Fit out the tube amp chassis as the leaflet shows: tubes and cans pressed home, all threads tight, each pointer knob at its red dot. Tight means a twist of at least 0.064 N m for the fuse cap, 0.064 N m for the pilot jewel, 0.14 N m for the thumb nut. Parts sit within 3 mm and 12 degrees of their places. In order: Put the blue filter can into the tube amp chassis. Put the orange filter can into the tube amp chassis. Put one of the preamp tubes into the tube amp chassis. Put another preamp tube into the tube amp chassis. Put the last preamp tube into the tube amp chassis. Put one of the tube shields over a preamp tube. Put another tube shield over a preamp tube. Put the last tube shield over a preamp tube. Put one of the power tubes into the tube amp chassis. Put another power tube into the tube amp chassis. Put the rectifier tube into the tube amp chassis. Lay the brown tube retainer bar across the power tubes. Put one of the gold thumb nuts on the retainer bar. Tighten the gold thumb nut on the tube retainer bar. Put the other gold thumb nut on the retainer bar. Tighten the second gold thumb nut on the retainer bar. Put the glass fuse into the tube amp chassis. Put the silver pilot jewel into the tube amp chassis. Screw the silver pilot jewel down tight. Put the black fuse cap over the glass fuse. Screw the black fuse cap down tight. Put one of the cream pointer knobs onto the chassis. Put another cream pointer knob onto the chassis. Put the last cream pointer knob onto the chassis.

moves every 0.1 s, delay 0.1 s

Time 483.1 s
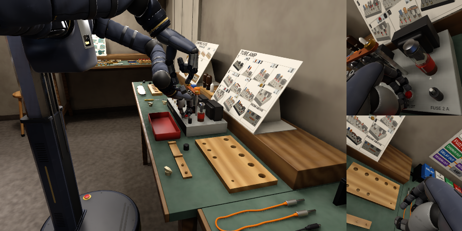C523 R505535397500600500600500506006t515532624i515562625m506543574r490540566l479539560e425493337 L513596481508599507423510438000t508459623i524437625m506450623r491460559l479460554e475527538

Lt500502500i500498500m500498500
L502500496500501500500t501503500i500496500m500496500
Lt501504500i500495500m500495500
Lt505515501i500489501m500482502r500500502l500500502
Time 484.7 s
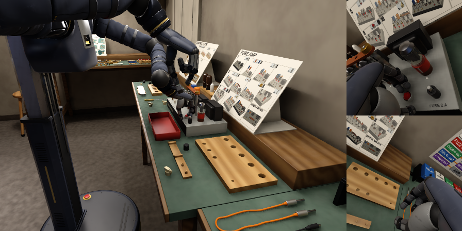C523 R505535397500600500600500506006t515532624i515562625m506543574r490540566l479539560e425493337 L513595480508599506423510437031t513477625i524431626m506431625r490460566l478461559e475528537

L502501500500457500500t504495499
L503501500500457500500t507496500e495506461
L504501500501457499500t510495500e498493460
L505500500501457499500t514495500e500485461
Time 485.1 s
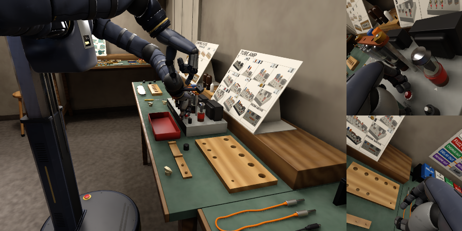C523 R505535397500600500600500506006t515532624i515562625m506543574r490540566l479539560e425493337 L512596480502600509473510404030t505476624i524431626m506431625r490460566l478461559e472533522

L506499500500459499500t514492501i500505500m500504500e499485464
L507499501500473498500t514494502i500506500m500505500e499490477
Lt515496502i500506500m500505500e500495491
Lt516495502i500506500m500505500
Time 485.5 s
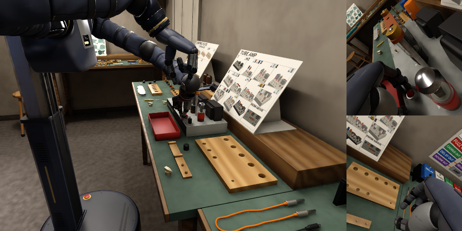C523 R505535397500600500600500506006t515532624i515562625m506543574r490540566l479539560e425493337 L511596480496599510524511403020t499469622i524434626m506434625r490460566l478461559e472528509

L508499503500498498500t516494502i500506500m500505500
L507499503i499501500m500505500
L507499503500501498500t517492502i499500499m500505500
L507499503500516499500t516490501m500505500
